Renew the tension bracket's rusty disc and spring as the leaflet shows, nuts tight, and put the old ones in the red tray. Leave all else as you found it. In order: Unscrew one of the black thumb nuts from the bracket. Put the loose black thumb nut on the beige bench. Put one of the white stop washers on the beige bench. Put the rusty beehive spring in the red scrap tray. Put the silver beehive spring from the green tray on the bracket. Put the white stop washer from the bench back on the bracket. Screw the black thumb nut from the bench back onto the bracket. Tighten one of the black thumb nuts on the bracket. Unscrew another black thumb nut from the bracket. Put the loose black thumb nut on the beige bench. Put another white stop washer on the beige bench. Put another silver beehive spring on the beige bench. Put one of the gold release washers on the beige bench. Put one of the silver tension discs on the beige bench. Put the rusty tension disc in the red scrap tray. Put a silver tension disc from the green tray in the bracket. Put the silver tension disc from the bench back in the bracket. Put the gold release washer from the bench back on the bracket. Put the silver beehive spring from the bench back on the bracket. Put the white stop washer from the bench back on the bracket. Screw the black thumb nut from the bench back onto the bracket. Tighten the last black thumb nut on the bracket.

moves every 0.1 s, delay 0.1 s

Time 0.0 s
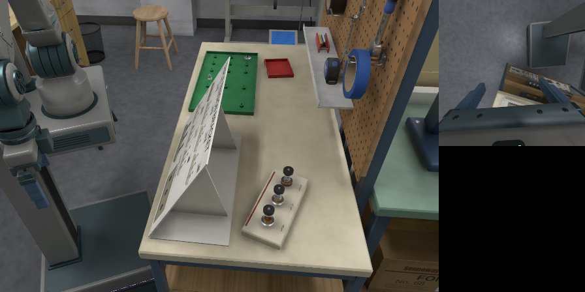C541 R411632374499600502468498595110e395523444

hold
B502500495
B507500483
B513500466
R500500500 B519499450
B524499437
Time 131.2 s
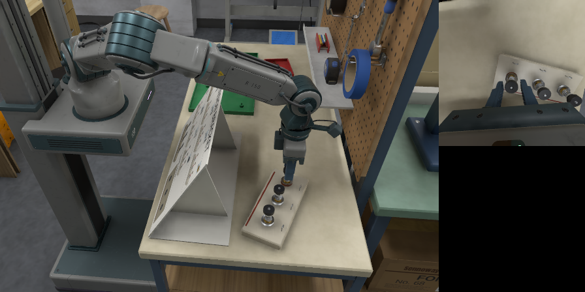C541 R544664410500600498477498403034e463570405

R500500500500556500500
R500499500500558500500e505488512
R499499500500558500500
R500500500500559500500
R500500501500559500500
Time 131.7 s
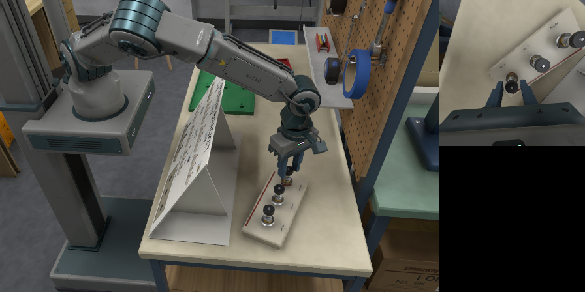C541 R544664410499600499405499469034e466564412

R500499500500558500500
R499499500500558500500
R500500500500559501500e507493514
R501500500500559501500
R500500500500558500500
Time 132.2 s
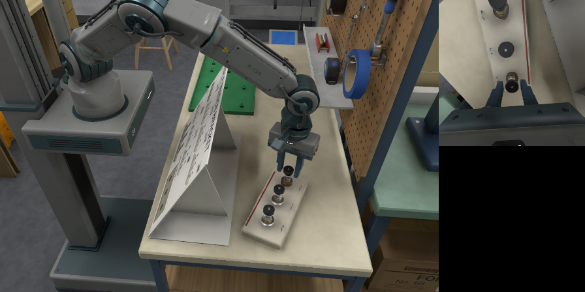C541 R544663411498600501419498559034e469559419

R500500500500558500500
R500500500500558500500
R500500500500558500500
R500500500500558500500
R500499500500558500500
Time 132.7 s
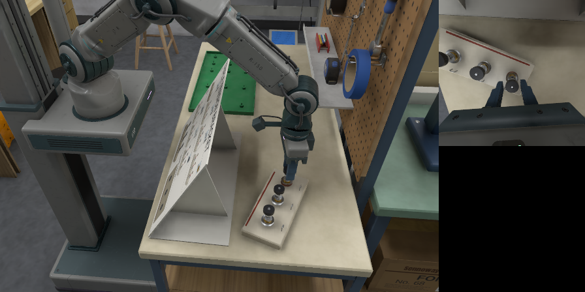C541 R544664411500600502510498599034e473556428

R500500500500559500500e507497515
R499500500500559500500
R499500500500558500500
R500500500500558500500
R501500500500558500500
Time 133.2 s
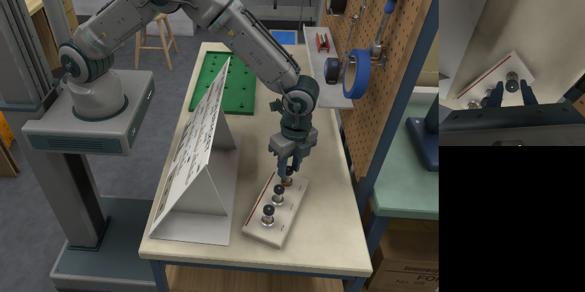C541 R545664410502600501595498531034e478554438

R500500500500558500500
R500500500500558500500
R499500500500559500500
R500499500500559500500e507502515
R500499500500558500500
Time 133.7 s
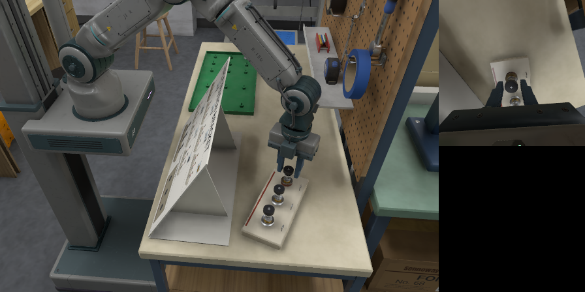C541 R544664410502600499581498441034e481554446

R500500500500558500500
R500500500500558500500
R500500500500558500500
R500500500500558500500
R500500500500555500500
